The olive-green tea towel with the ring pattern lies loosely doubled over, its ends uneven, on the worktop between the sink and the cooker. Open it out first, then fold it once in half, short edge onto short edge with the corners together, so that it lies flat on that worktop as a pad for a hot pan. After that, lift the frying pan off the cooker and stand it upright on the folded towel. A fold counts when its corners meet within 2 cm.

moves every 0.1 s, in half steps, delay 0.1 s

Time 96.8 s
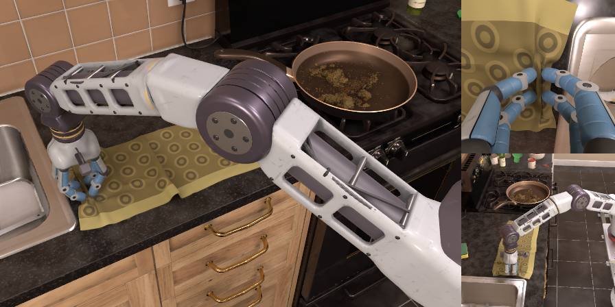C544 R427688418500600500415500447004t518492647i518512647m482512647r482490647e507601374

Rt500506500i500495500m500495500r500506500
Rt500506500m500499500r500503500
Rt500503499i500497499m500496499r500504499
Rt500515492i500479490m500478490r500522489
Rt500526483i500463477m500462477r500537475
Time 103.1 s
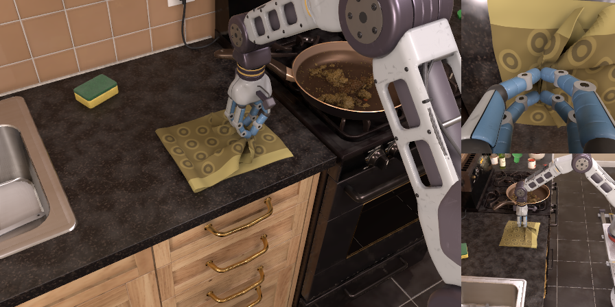C544 R514686463500600500413500450000t517498646i518509646m482509646r482495646e553574393

Rt502529479
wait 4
Ri500457468m500458469r500542467
R500498500t502510493i500474485m500475486r500524485
Rt501470505i500517502m500518503r500480503
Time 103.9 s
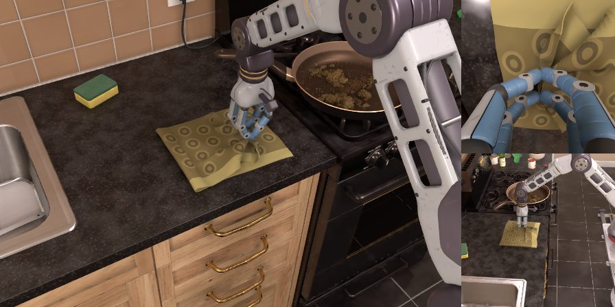C544 R514686463500600500413500450000t517499646i518509647m482509646r482494646e553574394

R500498500t501443502i500550501m500551501r500446501
R500498500t501447503i500556502m500559499r500438499
R500496500t501462496i500543498m500545497r500454497
Rm500519497r500481497
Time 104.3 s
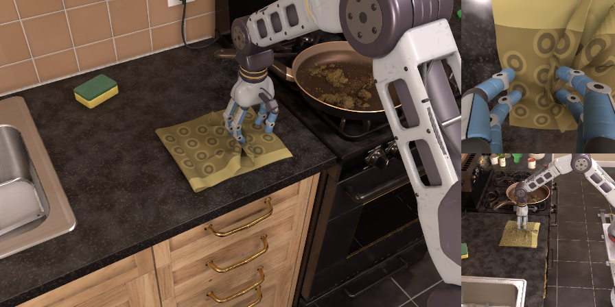C544 R514686463500600500413500450089t518447649i518552649m482555649r482445649e553573393

R500496500t500492498m500504499r500496499
R500492500
R500484500r500501500
R498470499
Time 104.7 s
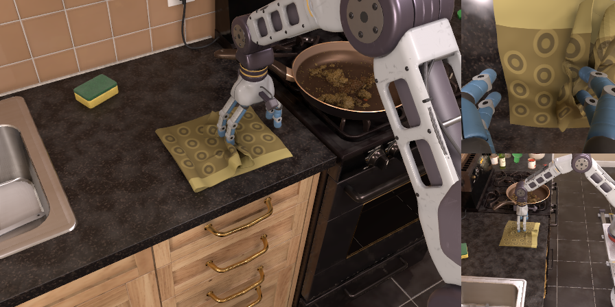C544 R514685463500600500413500450111t519436647i518563647m482565647r482435647e553573393

R496456499500502500500
R491456496500512500500t500501500
R486464492500526500500
R480476489500548500500
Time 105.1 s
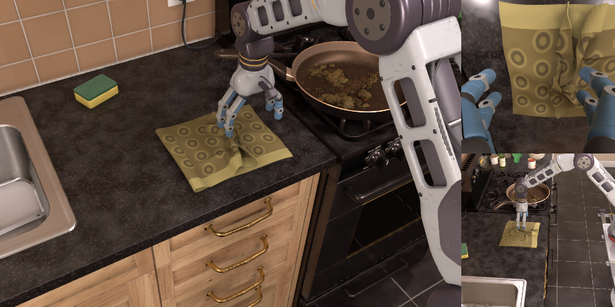C544 R513677463500600500411500455111t519436646i518563646m482564647r482436647e554570390

R476484488500564500500
R475490485500574500500
R474490483500574500500
R470492482500574500500
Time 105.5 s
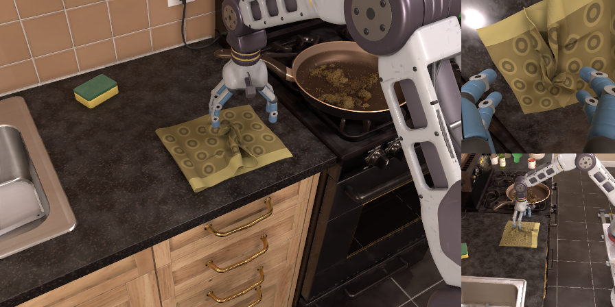C544 R508673460500600500400500499111t519436646i518563646m482564647r482436647e552569387

R467492483499574502500
R469494484499576502500
R470492482500576500500
R470494482500574500500
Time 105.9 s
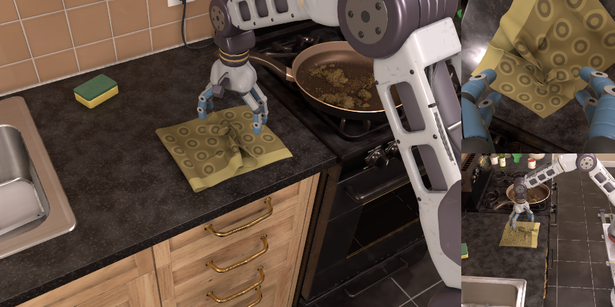C544 R503672457500600500410500544111t519436646i518563646m482564647r482436647e550569386

R471494484500570500500
R476496488500558500500
R484496490500544500500
R491498494500524500500
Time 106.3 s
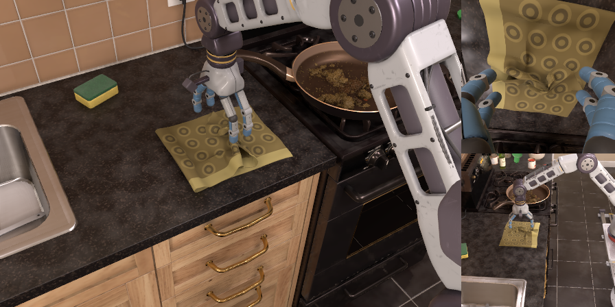C544 R497671453501600500444500583111t519436646i518563646m482564647r482436647e548569384

hold
hold
hold
R498506493t500502500i500498500m500498500r500501500
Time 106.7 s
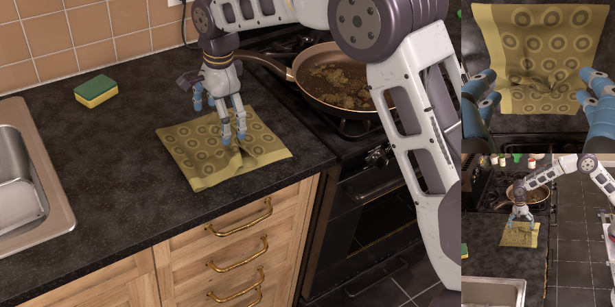C544 R496671453501600500450501587111t519436646i518563646m482564647r482436647e547569384

R494514484t500505500i500494500m500495500r500505500
R492520477t500508500i500491500m500491500r500508500
R492520477t500510500i500489500m500490500r500510500
R491520479t500509500i500489500m500489500r500511500
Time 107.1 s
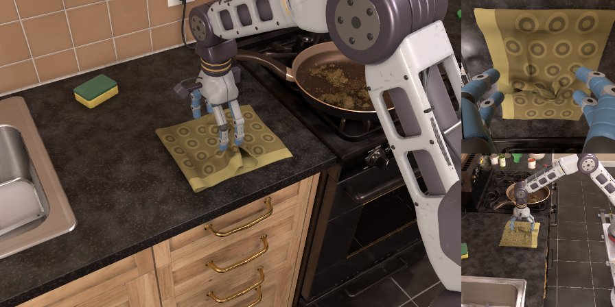C544 R495674449501600500450500587095t519444646i518555646m482556647r482443647e546569383

R494520478t500506500i500489500m500489500r500511500
R494520478t500505500i500489500m500488500r500511500
R492520477t500505500i500488500m500488500r500511500
R491520479t500507500i500489500m500488500r500512500
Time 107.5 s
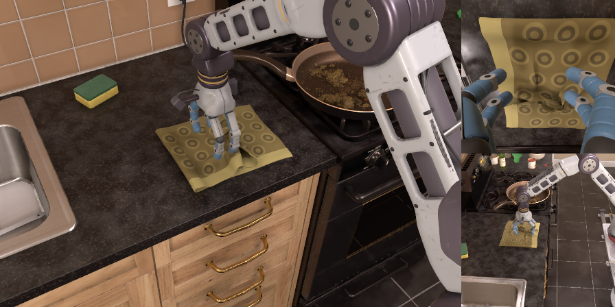C544 R493678444501600500450500587074t519452646i518542646m482543646r482456647e545569381

R491520479t500508500i500495500m500495500r500505500
R493518480t500508500i500496500m500495500r500505500
R493516480t500508500m500497500r500504500
R497510487t500505500
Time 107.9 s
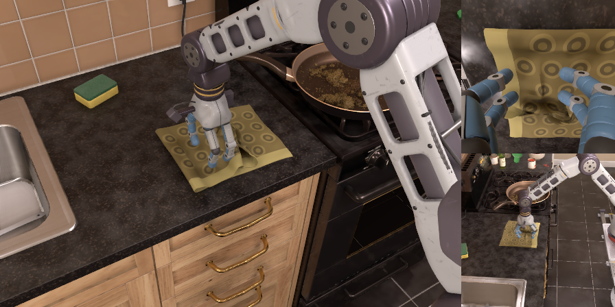C544 R491682440501600500450500587058t519461646i518536646m482536647r482464647e544569380

Rt500505500
Rt500505500i500492499m500492499r500508499
Rt500501500i500499500m500499500r500501500
R500502500r500499500
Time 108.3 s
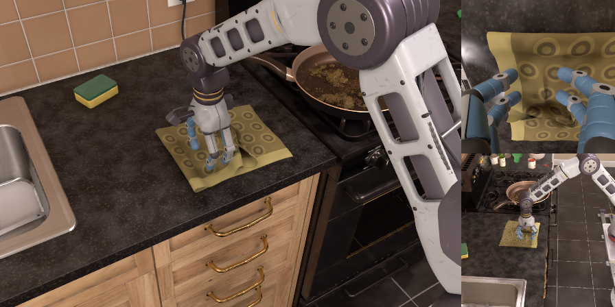C544 R491682439501600500450500587048t519467646i518531646m482531646r482469646e544569380

R501514502t500499500
R505524503m500502500
R513526507
R522518510
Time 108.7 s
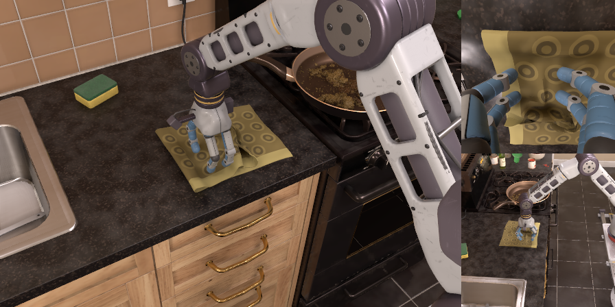C544 R492685440501600500450500587051t519466646i518533646m482533646r482466647e543569381

R533512517
R538504520
R541500523
R542500521
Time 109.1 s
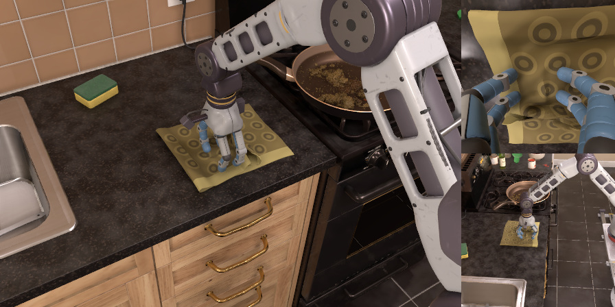C544 R500687444500600500450500587052t519466646i518534646m482534646r482466647e546570384

R544500522
R544500522
R543500524
R541500523
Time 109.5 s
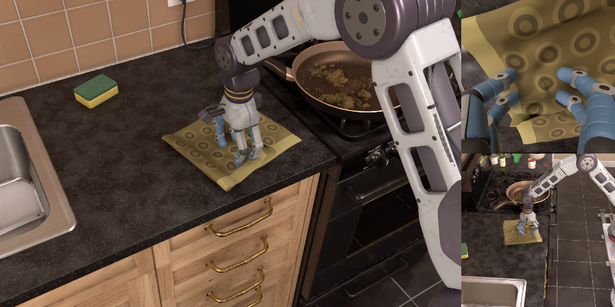C544 R508688448500600500450501587052t519466646i518534646m482534646r482466647e550569385

R541500523
R542500521
R542500521
R542500521
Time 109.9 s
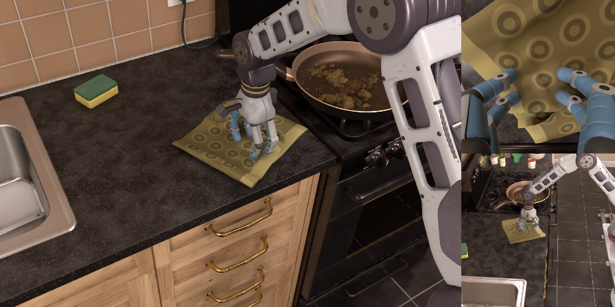C544 R516687453500600500450500587052t519466646i518534646m482534646r482466647e554569387

R543500524
R543500524
R541498523
R538492520
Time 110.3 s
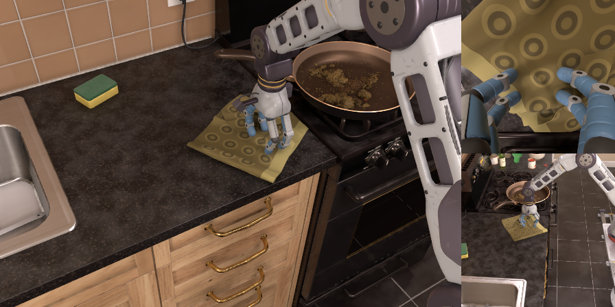C544 R526687458500600500450500587052t519466646i518534646m482534646r482466647e559568390

R529474516
R515454512
R493440504
R471438501
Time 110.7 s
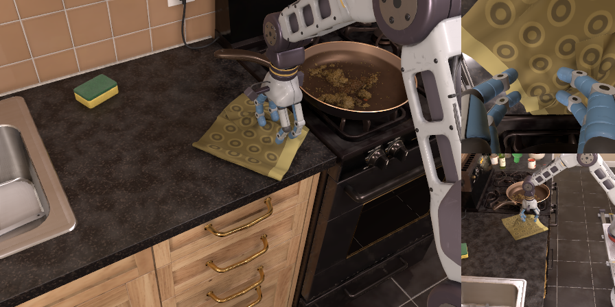C544 R530681461500600500450500587052t519466646i518534646m482534646r482466647e562567389

R445446496
R433456497
R435468497
R451478499
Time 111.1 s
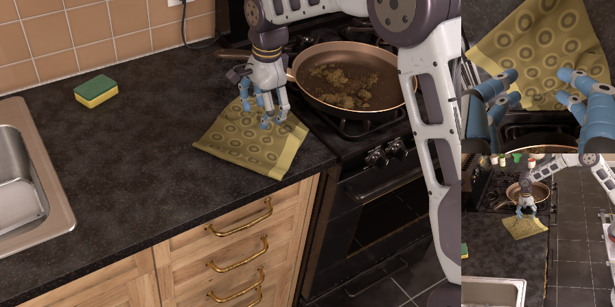C544 R519670460501600500450500587052t519466646i518534646m482534646r482466647e559565386

R471492501
R490498499
hold
hold
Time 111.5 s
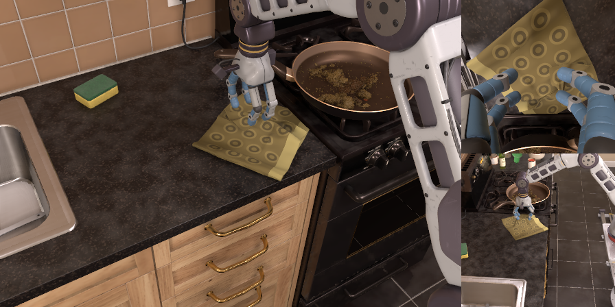C544 R514669460501600500450501587052t519466646i518534646m482534646r482466647e556566386

R501506498500492500500t500498500i500502500m500502500r500498500
R501514496500484500500t500495500i500506500m500505500r500494500
R501520496500480500500t500492500i500509500m500509500r500491500
R503518497500478500500t500490500i500511500m500511500r500489500
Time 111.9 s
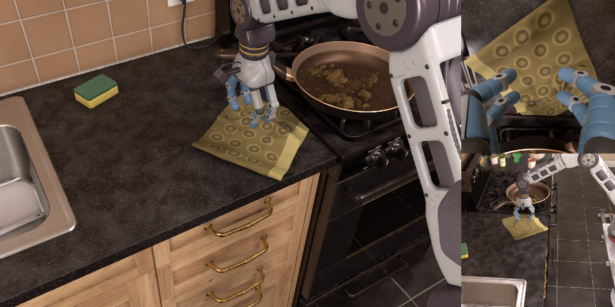C544 R514671459501600500443501582061t519461646i518538646m482538646r482462647e556567386

R503518497500478500500t500489500i500512500m500512500r500489500
R503518497500480500500t500488500i500512500m500512500r500488500
R501520496500480500500t500488500i500512500m500512500r500488500
R501518496500478500500t500489500i500512500m500512500r500488500
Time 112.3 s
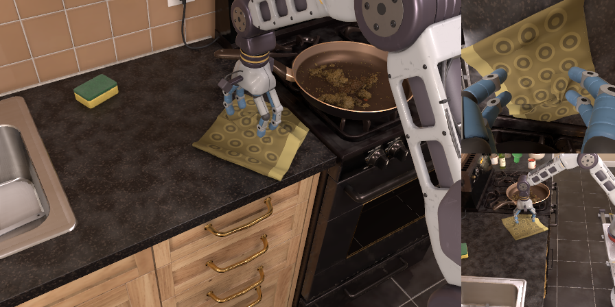C544 R514674459501600500432501574085t519449647i518550647m482550647r482450647e556567387

R501518496500478500500t500489500i500512500m500512500r500488500
R501518496500480500500
R501518496500480500500
R503520497500478500500
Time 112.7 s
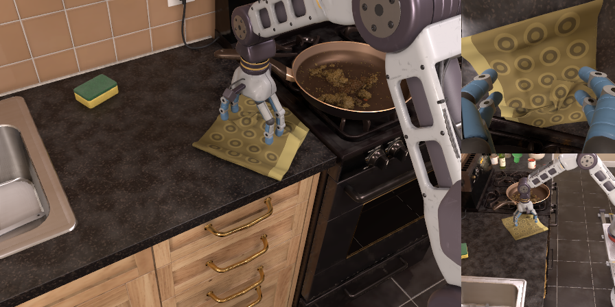C544 R514678458501600500421500561111t519437647i518564647m482564647r482436647e555568387

R503518497500478500500
R501518496500480500500
R501520496500482500500
R501522496500486500500
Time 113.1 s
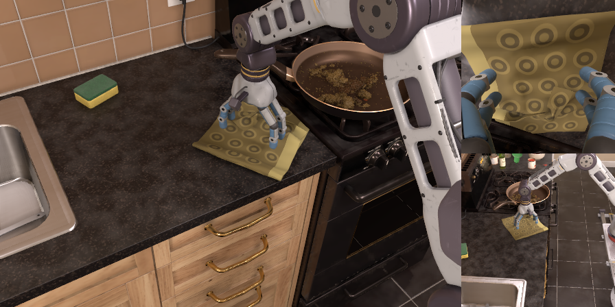C544 R515682457501600500413500549112t519436647i518564647m482564647r482436647e554569388

R502522499
R500524500
R500526500
R500526500
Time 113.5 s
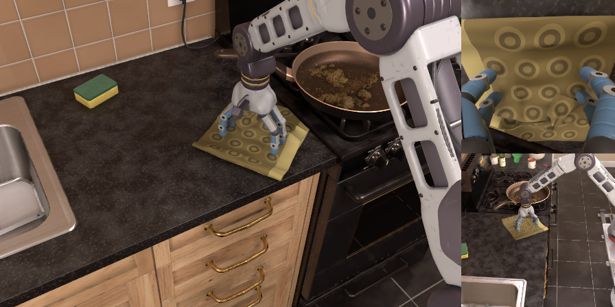C544 R515687457500600500411500546112t519436647i518564647m482564647r482436647e554571390

R500516500
hold
hold
R487508493498502499500r500501500
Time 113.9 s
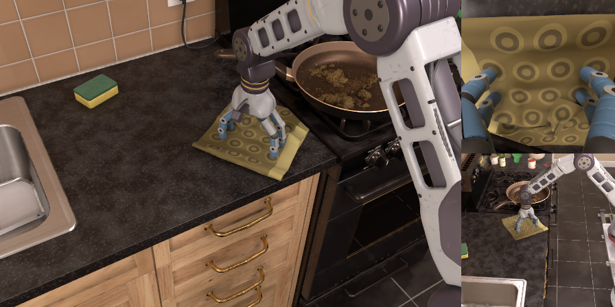C544 R515688457500600501411500546112t519436647i518564647m482564647r482435647e553571390

R476508488498506499500
R468508481500510500500
R464508480500512500500r500501500
R460508479498516499500
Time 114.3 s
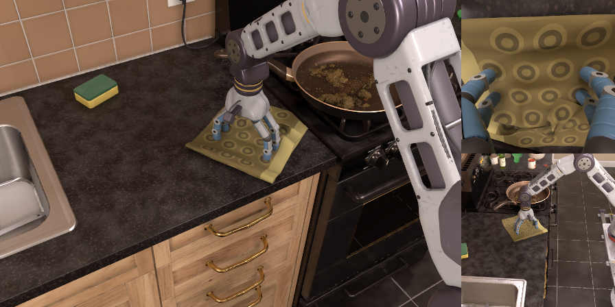C544 R511688455500600501414500550113t518435646i518564647m482564647r482435646e552571389

R460508479498522499500r500502500
R460508479500528500500t500501500
R458508479500528500500
R458508480498528499500t500502501
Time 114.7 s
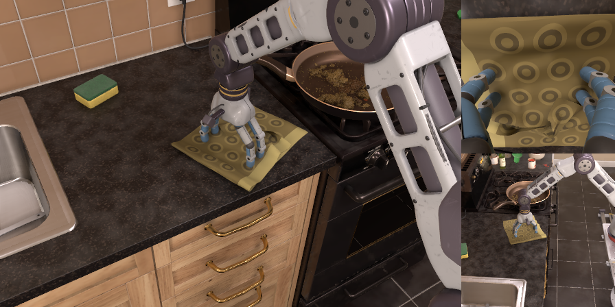C544 R503688451500600501423500564113t518435646i518564647m482564647r482436646e548572388

R458508479498528499500
R460508479500528500500
R458508479500528500500i500499500r500501501
R460508481500528500500
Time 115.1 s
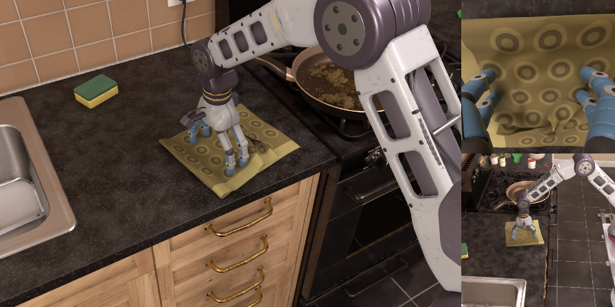C544 R495688447500600500436500577113t518435647i518564647m482564647r482436646e544573386

R458508479500526500500m500499500
R462508480500518500500
R462508480499510502500
R465508483t501502500
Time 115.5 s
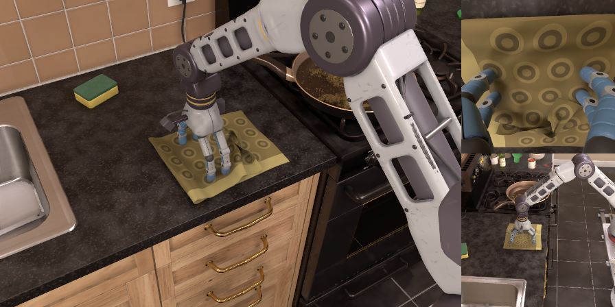C544 R486688442500600500449500586112t518436647i518564646m482564646r482436647e539574384

R469508484500504500500
R480508489
R491506494
R497492497
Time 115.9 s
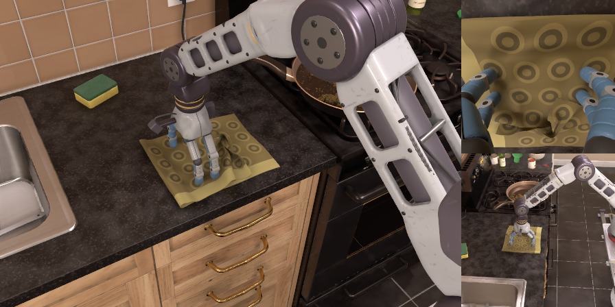C544 R482688440501600500450500587111t519437647i518564646m482564646r482436647e537575383

R500474500t500501500i500499501r500502500
R507456504r500501500
R518446511t500499500r500499500
R538448520
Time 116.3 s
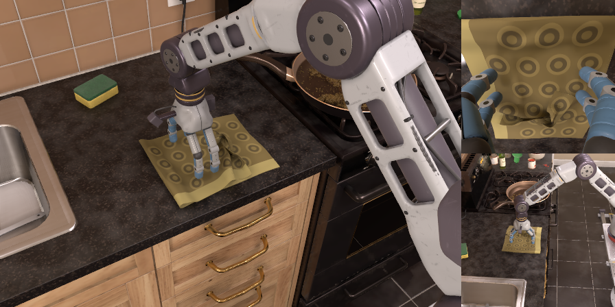C544 R483681441500600500450500587110t519438647i518563647m482564646r482437647e539572381

R556454531
R565460536i500501500
R563464537
R552472530
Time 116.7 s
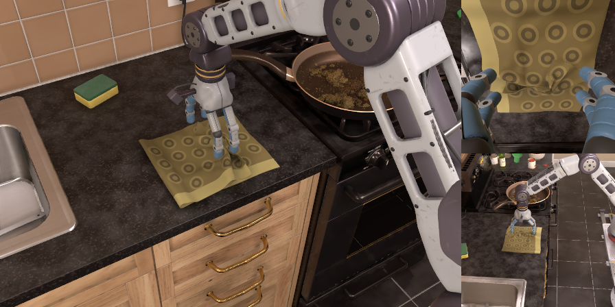C544 R495672448500600500450500587112t519436647i518564647m482564646r482436647e547567382

R536482520
R518490509
hold
hold
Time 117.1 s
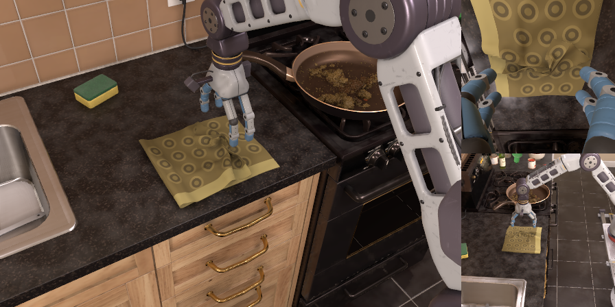C544 R500670451500600500450500587112t519436647i518564647m482564646r482436647e550566382

hold
R503504497500484500500t500504500i500498500m500496500r500503500
R506506491500468500500t500507500i500494500m500493500r500506500
R509508488500460500500t500510500i500491500m500490500r500509500
R509508488500458500500t500509500i500489500m500489500r500511500
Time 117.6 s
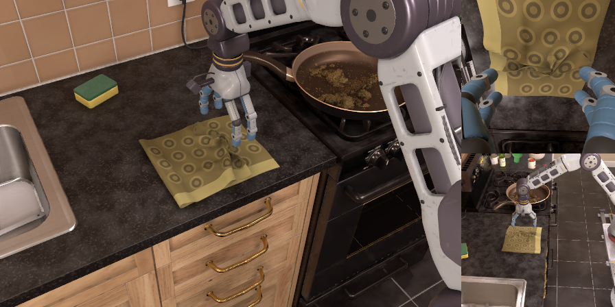C544 R501670449500600500439500579103t519441647i518561647m482559646r482440647e551565381

R507508487500458500500t500507500i500489500m500488500r500511500
R507506487500460500500t500505500i500489500m500488500r500511500
R507506487500460500500t500504500i500489500m500488500r500511500
R510506486500458500500t500505500i500489500m500488500r500512500
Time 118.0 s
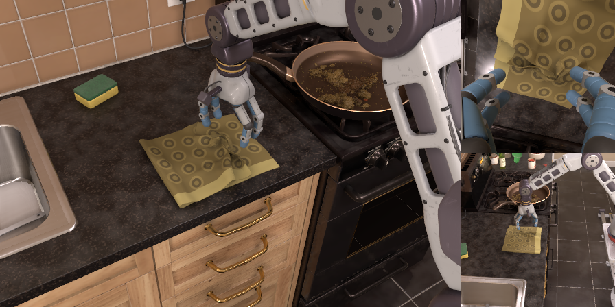C544 R503672447500600500418500558081t519450647i518548647m482545646r482453647e552564380

R510508486500458500500t500507500i500489500m500488500r500512500
R509508488500460500500t500508500i500489500m500488500r500512500
R509508488498460499500t500509500i500488500m500488500r500512500
R509506488500460500500t500509500i500488500m500488500r500512500
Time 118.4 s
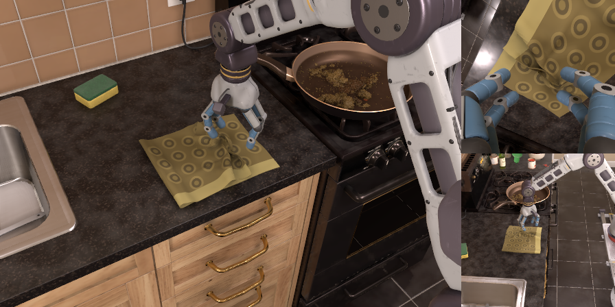C544 R504673445500600500406500535063t519457647i518537647m482533646r482465647e553563379

R509508488500458500500t500510500i500488500m500489500r500512500
R507506487500458500500t500510500i500494500m500495500r500506500
R507508487501460498500t500511500i500494500m500496500r500506500
R509506488500460500500t500511500i500495500
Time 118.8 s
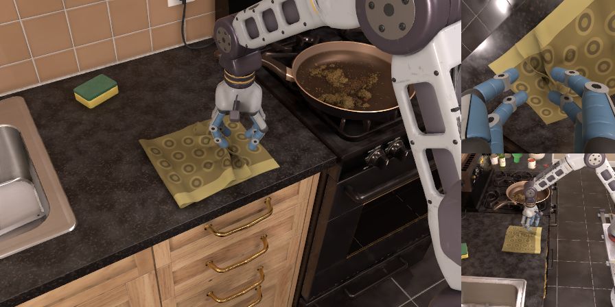C544 R506675442500600500400500506039t519469647i518524647m482521647r482478647e553562377

R509508488500460500500t500503499i500493498m500494498r500507498
R509508488500458500500t500512496i500478492m500480493r500521492
R507508487500458500500t500502500i500499500m500500501r500499500
R509506488498460499500t500504499i500496499m500497499r500503499
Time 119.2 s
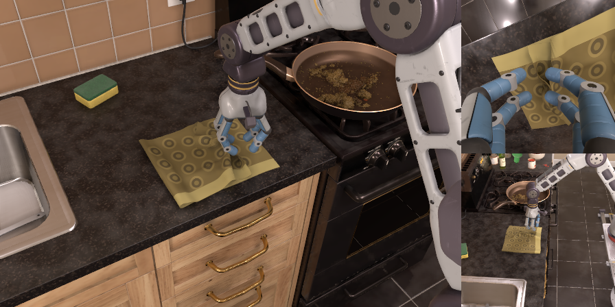C544 R508676439500600500404500473012t519481645i518510643m482510643r482491643e555561376

R509506488500460500500t500498502i500511504m500511504r500489504
R507506489500464500500i500507502
R504504491500478500500m500506502
hold
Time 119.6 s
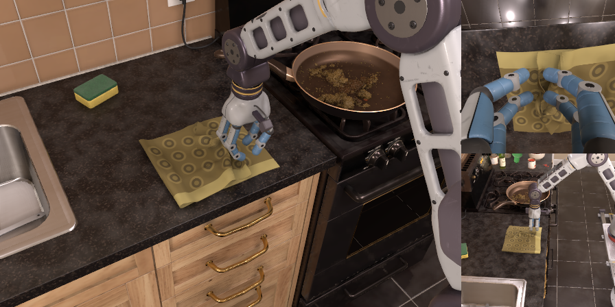C544 R510678437500600500414500449020t519481646i518517647m482518647r482482646e555560375

R500500500500498500500
hold
hold
R504510493500502500500t500502500i500498500m500498500r500502500
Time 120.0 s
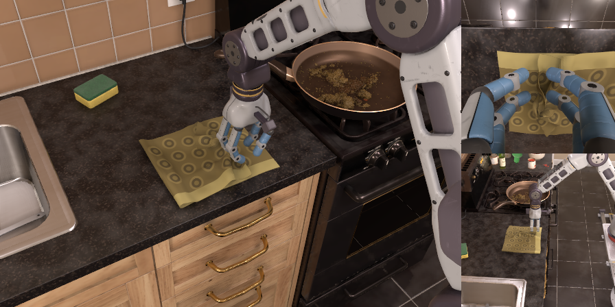C544 R510678437500600500415500447022t519481647i518519647m482519647r482481647e555560375

R507520487500504500500i500499500m500499500r500501500
R508524486500506500500t500507498i500489496m500489496r500511496
R506524487t500501500i500498500m500498500r500502500
R504524493t500502499i500496499m500496499r500504499
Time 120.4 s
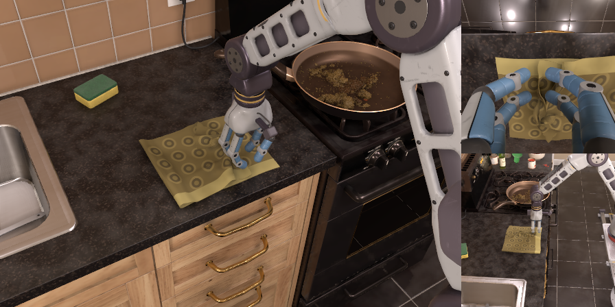C544 R511682435500600500414500450012t519485646i518514645m482514645r482486645e555560375

R503524497500502500500t500509496i500488495m500487495r500512495
R501522498t499500500i500500501m500499500r500500501
R500520500t500504499i500493498m500493498r500507498
R500514500t500495503i500508503m500508503r500492503
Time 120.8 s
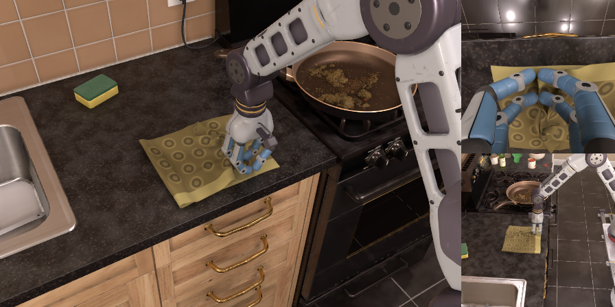C544 R512686434500600500413500451003t518489644i518508644m482508644r482491644e554562377

Ri500506502r500494502
hold
Rm500503501
hold
